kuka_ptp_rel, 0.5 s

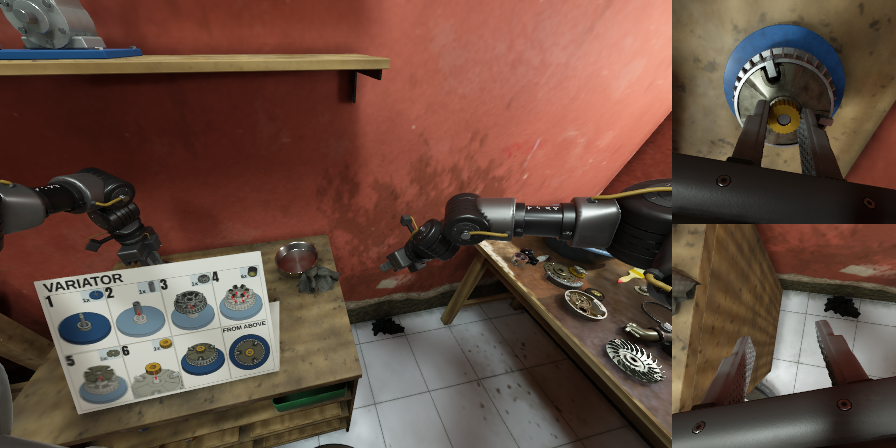R joints 97 25 -113 101 -45 -14 124, 607 -94 103, 39 31 -87, 63 -78 0, 55. L joints 105 58 -133 63 -66 20 -151, 511 630 78, 0 0 -100, 92 38 0, 26. Torso joints 734. Base. Camera 135 13 621, 77 11 -63, 14 -99 0

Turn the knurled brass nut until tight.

R: PTP_REL {A1 0.03, A2 -0.08, A3 0.01, A4 0.03, A5 -0.07, A6 -0.04, A7 0.10}
L: PTP_REL {A1 -6.30, A2 2.06, A3 14.15, A4 -2.54, A5 -7.08, A6 -6.39, A7 58.25}
L: GRIP(41.4)
